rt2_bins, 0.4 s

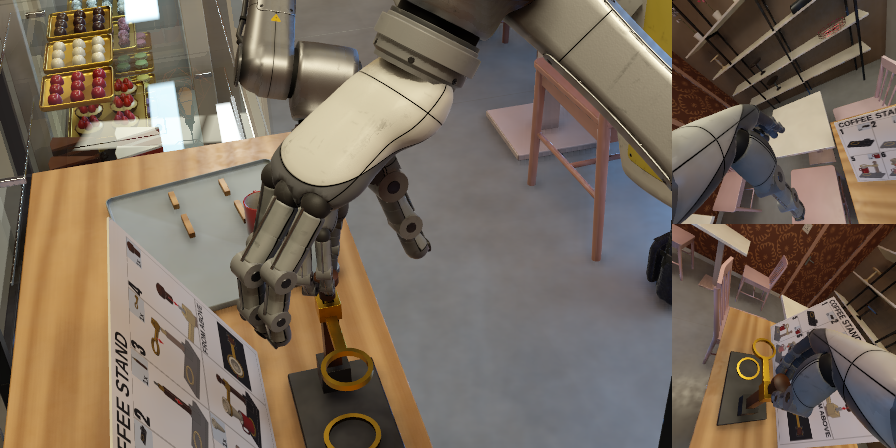R 475 -245 196, 0 0 -100, 77 64 0, 24, tips 15 30 134, 25 70 135, 7 70 135, -11 43 70. L 663 93 506, 0 0 -100, -100 0 0, 104, tips 9 10 133, 25 -112 135, 7 -113 135, -11 -113 131. Base. Camera 921 519 899, -42 -69 -58, -83 56 -7

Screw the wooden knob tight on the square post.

0 128 128 128 128 128 128 187 127 119 130 128 132 129 128 133 130 128 128 130 128 128 128 128 128 128 0 128 128 128 128 128 128 128 128 128 128 128 128 128 128 128
